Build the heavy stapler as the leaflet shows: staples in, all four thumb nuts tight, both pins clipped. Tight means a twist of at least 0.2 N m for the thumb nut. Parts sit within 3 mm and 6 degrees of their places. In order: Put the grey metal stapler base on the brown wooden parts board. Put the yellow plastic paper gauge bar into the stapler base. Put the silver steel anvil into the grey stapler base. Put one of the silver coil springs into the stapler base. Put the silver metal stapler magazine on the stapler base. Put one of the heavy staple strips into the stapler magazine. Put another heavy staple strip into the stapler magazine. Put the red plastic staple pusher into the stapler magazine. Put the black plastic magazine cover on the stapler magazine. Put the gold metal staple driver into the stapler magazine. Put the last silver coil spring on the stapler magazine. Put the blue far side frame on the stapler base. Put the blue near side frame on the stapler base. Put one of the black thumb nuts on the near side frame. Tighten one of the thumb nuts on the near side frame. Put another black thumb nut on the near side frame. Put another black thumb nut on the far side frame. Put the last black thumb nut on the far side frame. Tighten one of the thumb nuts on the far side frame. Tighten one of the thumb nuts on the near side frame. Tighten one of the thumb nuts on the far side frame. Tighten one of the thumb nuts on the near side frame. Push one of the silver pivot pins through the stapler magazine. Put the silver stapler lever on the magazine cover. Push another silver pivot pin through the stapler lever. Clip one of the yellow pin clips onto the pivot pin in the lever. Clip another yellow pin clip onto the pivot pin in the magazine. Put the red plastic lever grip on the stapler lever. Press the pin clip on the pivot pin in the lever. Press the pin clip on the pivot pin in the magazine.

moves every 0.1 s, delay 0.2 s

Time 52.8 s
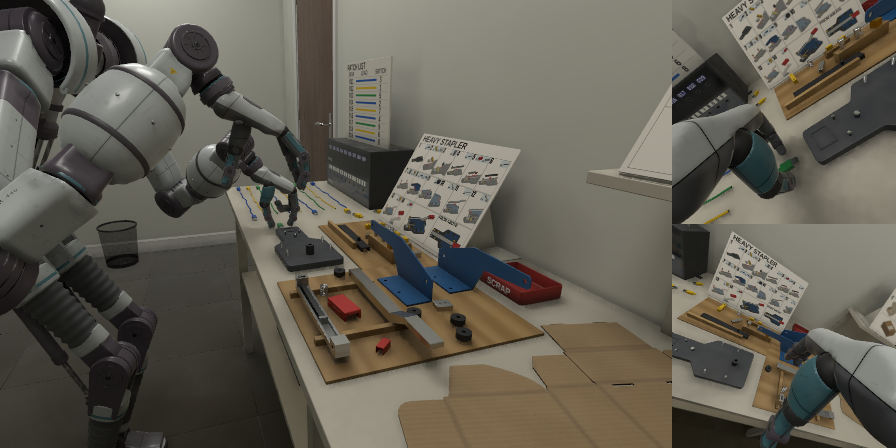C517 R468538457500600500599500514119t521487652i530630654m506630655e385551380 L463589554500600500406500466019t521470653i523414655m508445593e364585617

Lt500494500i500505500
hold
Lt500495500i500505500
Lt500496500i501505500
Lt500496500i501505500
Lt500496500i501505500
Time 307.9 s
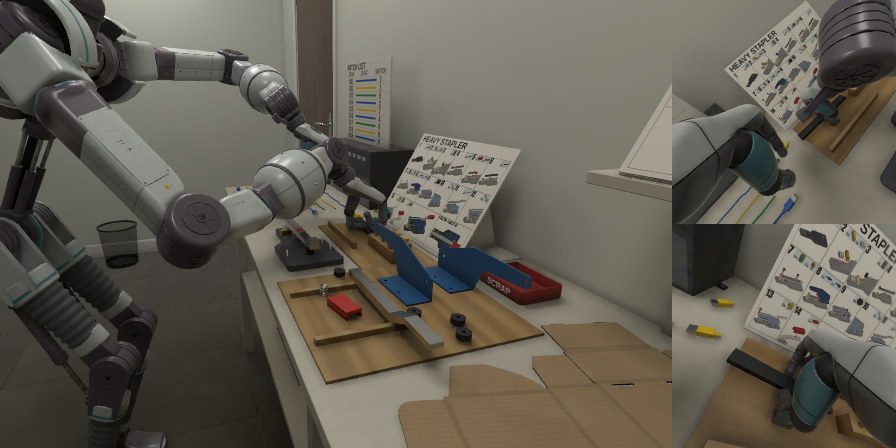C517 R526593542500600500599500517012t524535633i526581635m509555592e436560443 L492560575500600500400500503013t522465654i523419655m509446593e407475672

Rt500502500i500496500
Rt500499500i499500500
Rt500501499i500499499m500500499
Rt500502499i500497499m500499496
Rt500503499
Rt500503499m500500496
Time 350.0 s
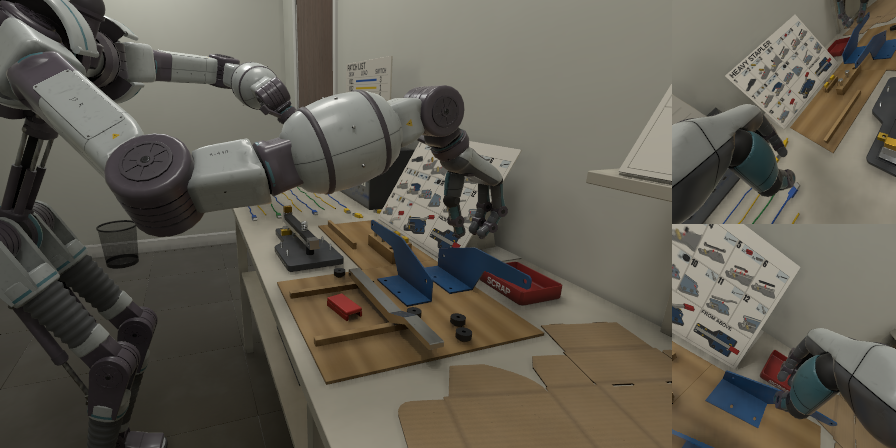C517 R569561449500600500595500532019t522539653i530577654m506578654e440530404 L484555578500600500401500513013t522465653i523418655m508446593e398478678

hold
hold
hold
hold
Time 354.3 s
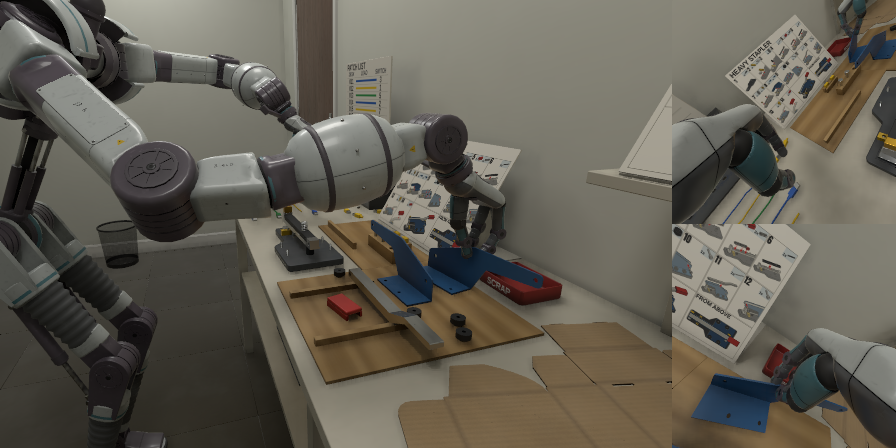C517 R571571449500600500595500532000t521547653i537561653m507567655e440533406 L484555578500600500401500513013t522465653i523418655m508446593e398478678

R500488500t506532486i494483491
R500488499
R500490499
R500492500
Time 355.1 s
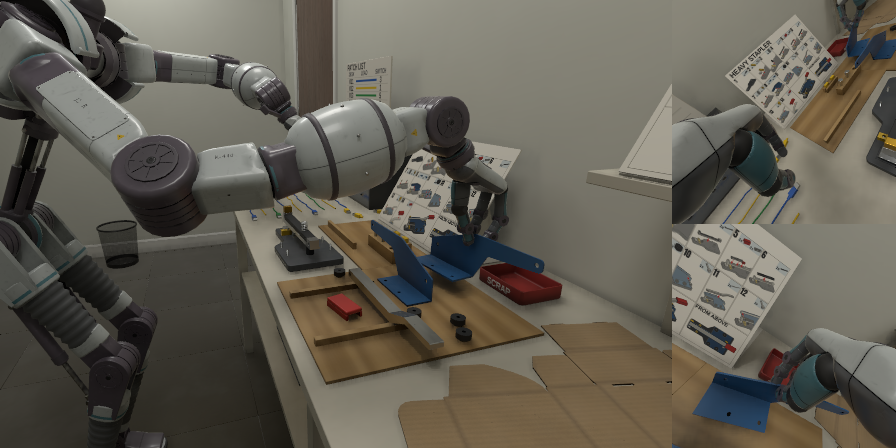C517 R571564449500600500595500532000t521547653i536562653m506567655e441531405 L484555578500600500401500513013t522465653i523418655m508446593e398478678

hold
hold
hold
hold
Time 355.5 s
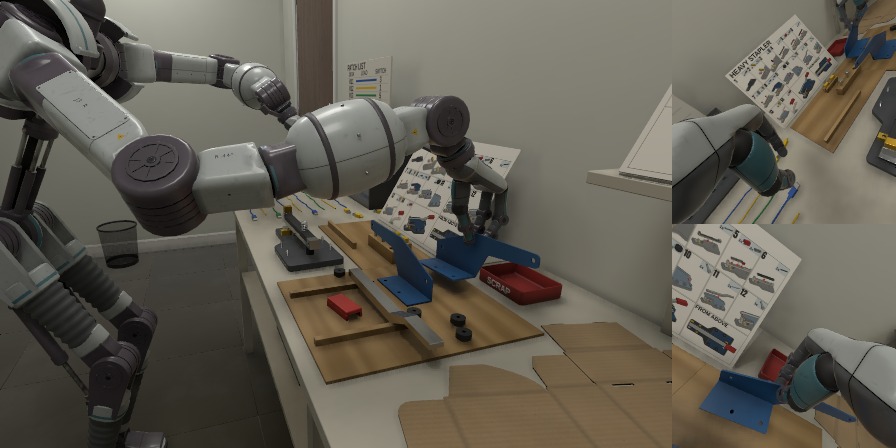C517 R571564449500600500595500532000t521548653i530564654m506566654e441530405 L484555578500600500401500513013t522465653i523418655m508446593e398478678

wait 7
Rt510532486i498481491
hold
hold
Ri502482492m501491495
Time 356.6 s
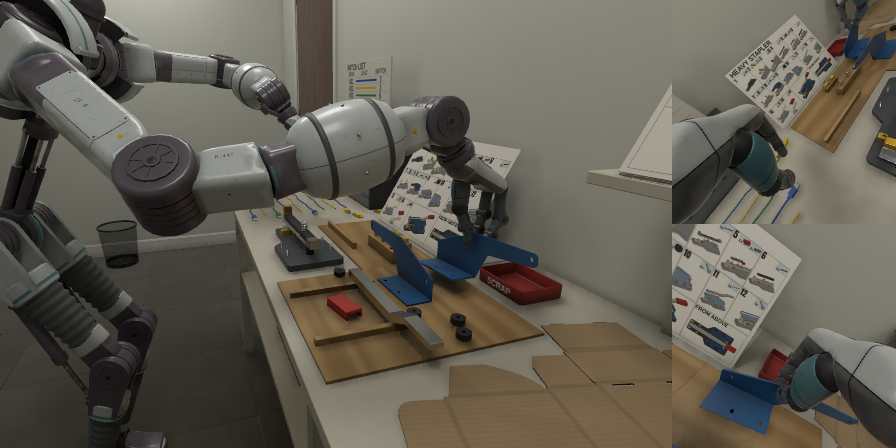C517 R571564449500600500595500532000t521548653i528565654m506565654e441530405 L484555578500600500401500513013t522465653i523418655m508446593e398478678

hold
hold
Rt506532485i497479490
hold
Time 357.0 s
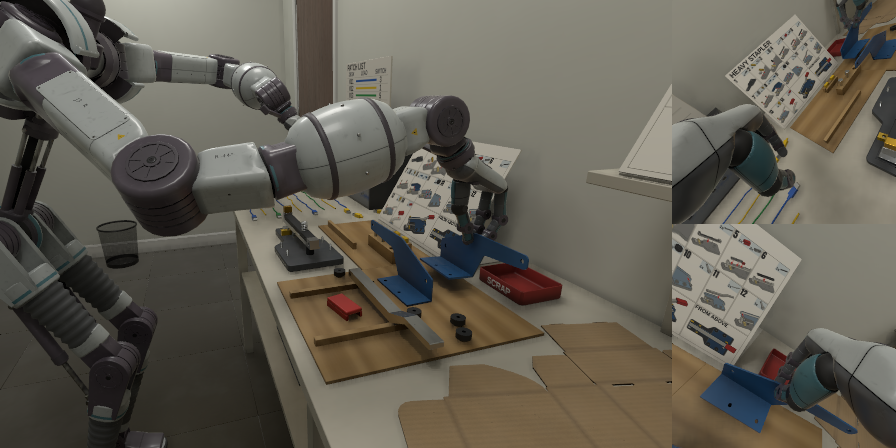C517 R571564449500600500595500532000t525548653i532565655m506564654e441530405 L484555578500600500401500513013t522465653i523418655m508446593e398478678

hold
hold
hold
hold
Rt504532486
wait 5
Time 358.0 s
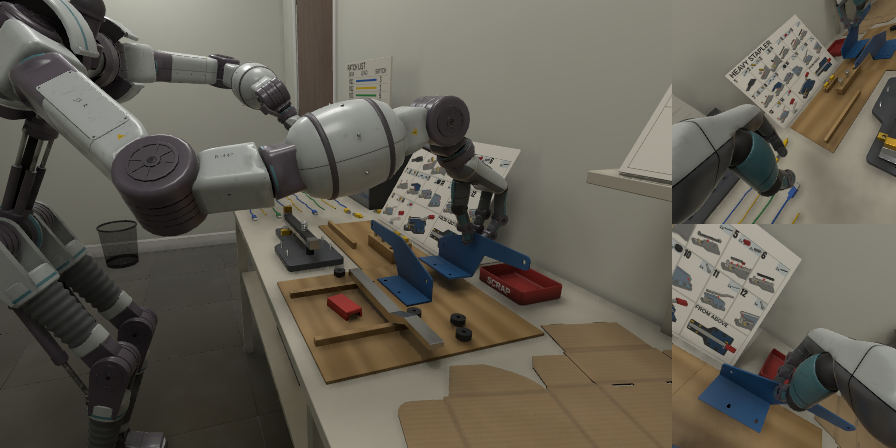C517 R571564449500600500595500532000t525548653i533565654m506565654e441530405 L484555578500600500401500513013t522465653i523418655m508446593e398478678

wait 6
Rt503532485i496478489
hold
hold
Ri500480490m500492496
Ri501481491
hold
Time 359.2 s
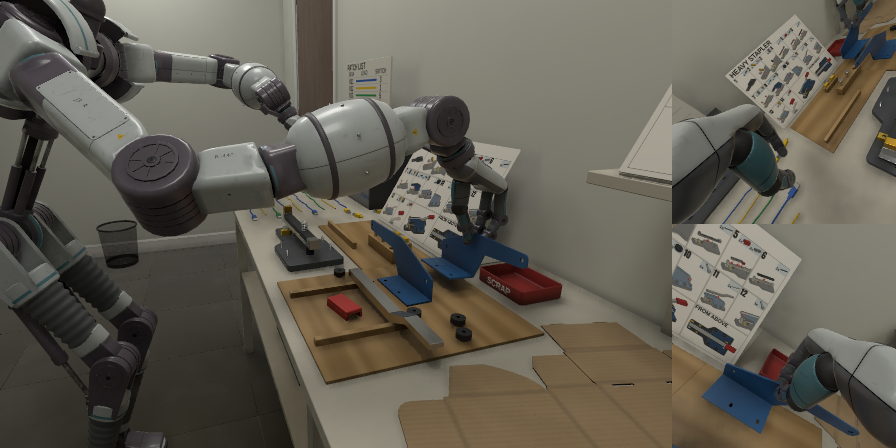C517 R571564449500600500595500532000t523548653i528565654m506564653e441530405 L484555578500600500401500513013t522465653i523418655m508446593e398478678

hold
Rt502532486i495478489
hold
hold
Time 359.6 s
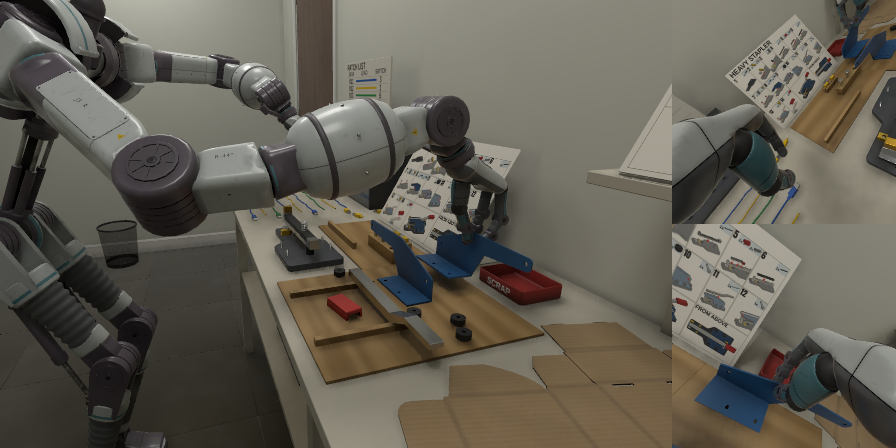C517 R571564449500600500595500532000t526548653i536564654m505565654e441530405 L484555578500600500401500513013t522465653i523418655m508446593e398478678

Ri498479490m501490495
hold
Rt504529487i500481492m502491496
Rt503526489i501484493m502493496
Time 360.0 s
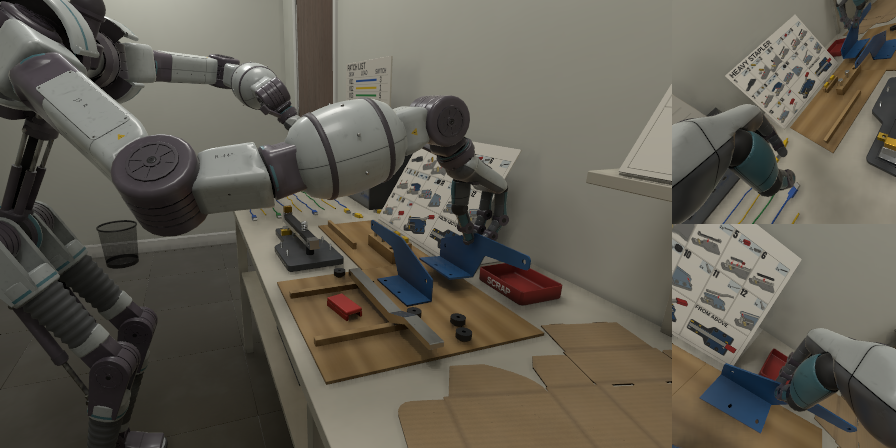C517 R571564449500600500595500532000t523548653i529565654m505565654e441530405 L484555578500600500401500513013t522465653i523418655m508446593e398478678

Rt503524490m501494497
Rt501523491m500495497
Rt501522492i498485494m500495498
Rt501521492i499486494
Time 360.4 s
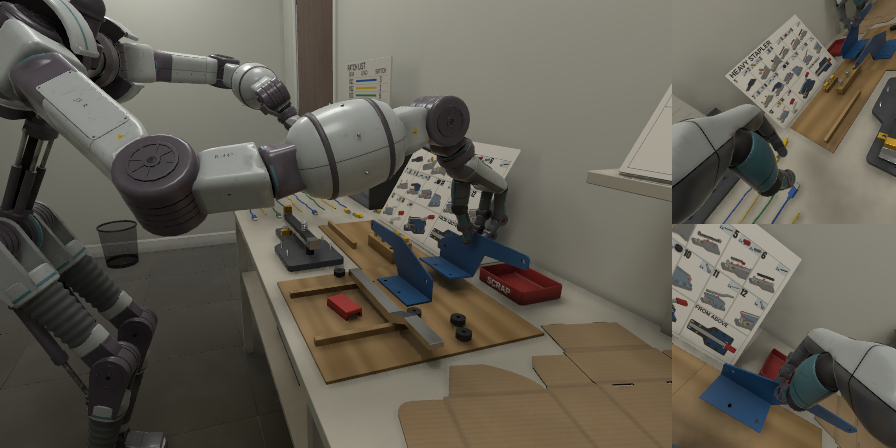C517 R571564449500600500595500532000t524548653i531566655m507565654e441530405 L484555578500600500401500513013t522465653i523418655m508446593e398478678

Rm500495498
Rt501520493i500487495
Rt501519493
hold
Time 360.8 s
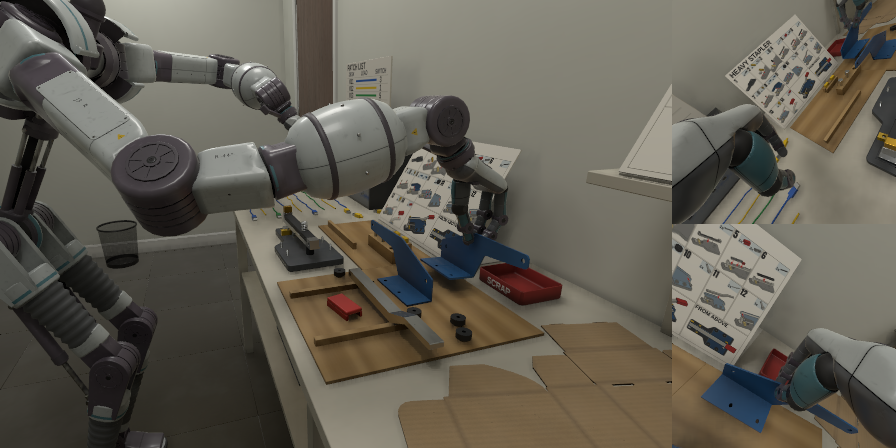C517 R571564449500600500595500532000t523548653i530566655m506565654e441530405 L484555578500600500401500513013t522465653i523418655m508446593e398478678

hold
hold
hold
hold
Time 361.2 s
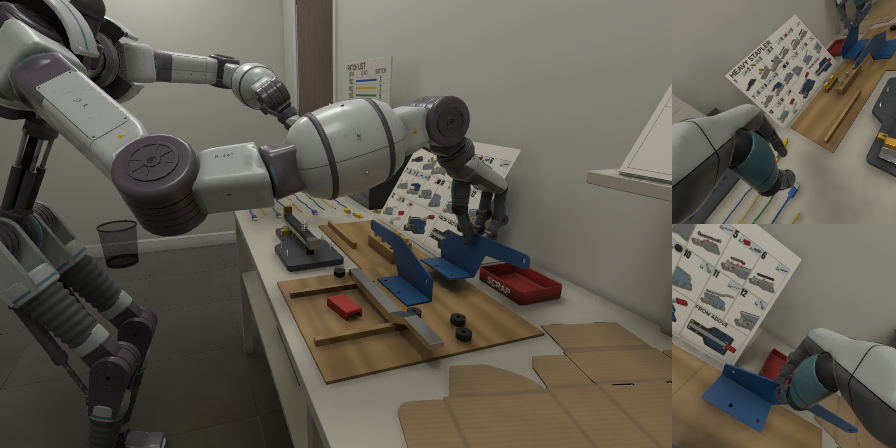C517 R571564449500600500595500532000t523548653i530566655m506565654e441530405 L484555578500600500401500513013t522465653i523418655m508446593e398478678

hold
hold
hold
hold
hold
hold
hold
hold
hold
Rt500519493
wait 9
R499493500
R498486501
R497474501
R495466502
R494459502t499519493m501495498
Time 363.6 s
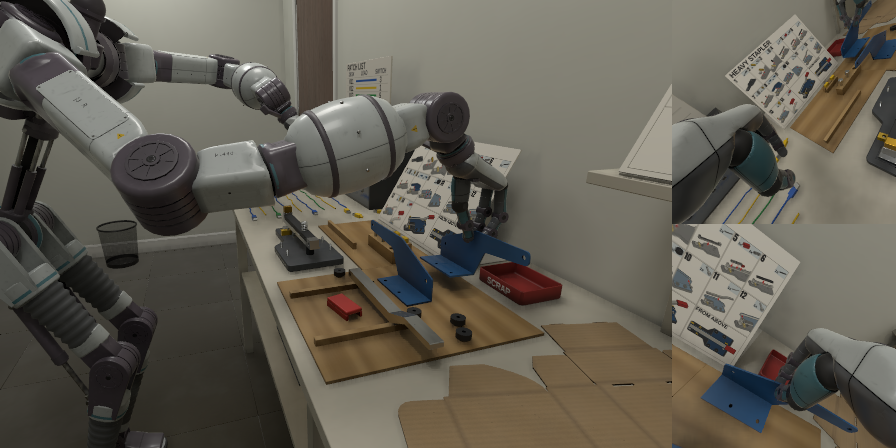C517 R571562449500600500595500532000t523548653i530566655m506565654e441530405 L484555578500600500401500513013t522465653i523418655m508446593e398478678

R493459503501499501500
R490467506501495501500
R487478509500490501500
R484489512500486501500e498495493
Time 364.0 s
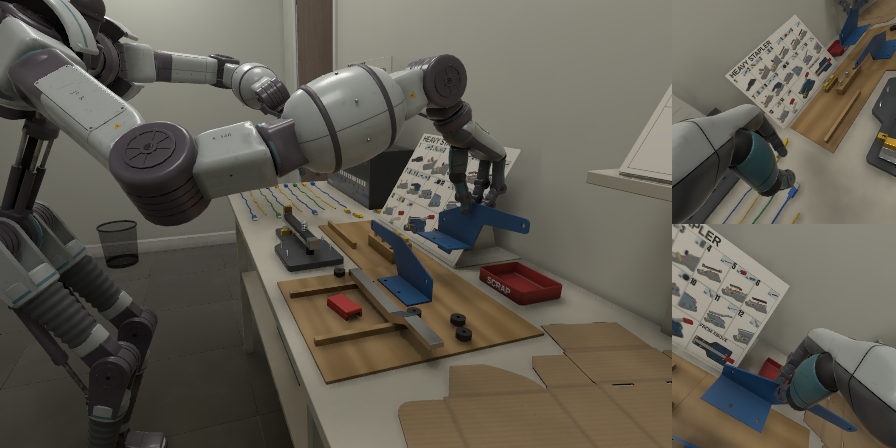C517 R569547450500600500594500533000t523548653i530566655m507566654e442525403 L484555578500600500401500513013t522465653i523418655m508446593e398478678

R483493513500484500500
R481497513500484500500
R481498514501484501500
R482498514501484501500
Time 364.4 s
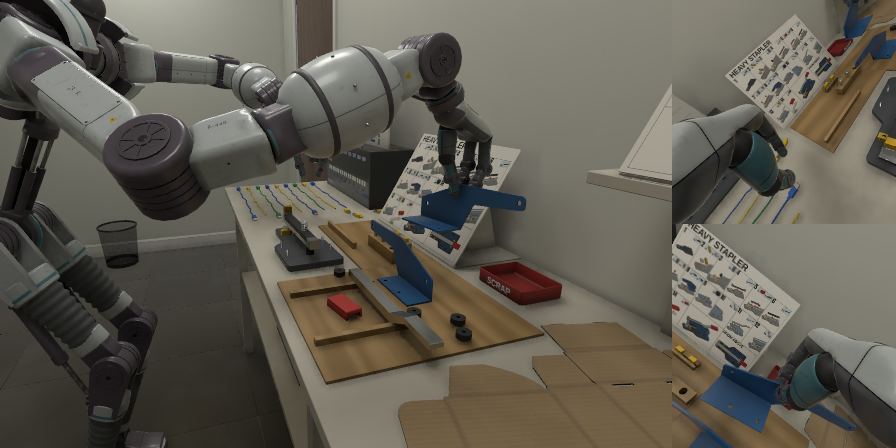C517 R563541455500600500587500548000t523548653i530566655m507566655e442523401 L484555578500600500401500513013t522465653i523418655m508446593e398479678

R483498514501484501500
R482499513500484501500
R481499513500484501500
R481499514500484501500
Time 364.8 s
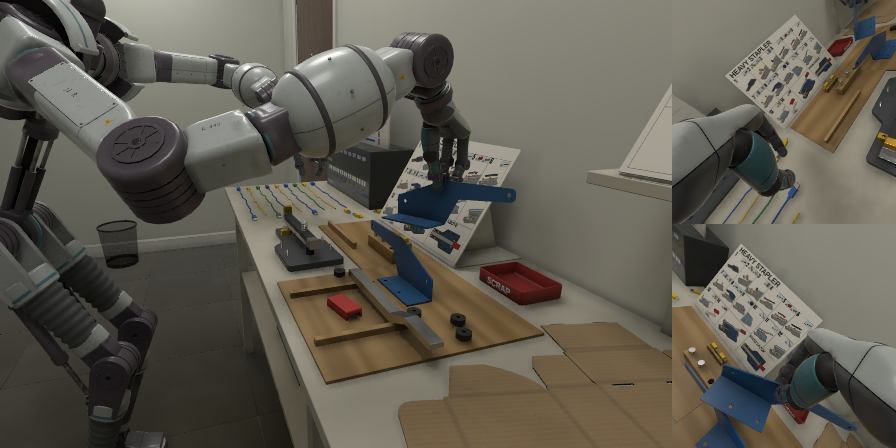C517 R555540460500600500574500567000t523548653i530566655m507566655e440524400 L484555578500600500401500513013t522465653i523418655m508446593e398479678

R481499515501484501500
R481499515501484501500
R481499514500484501500
R482498514500484500500
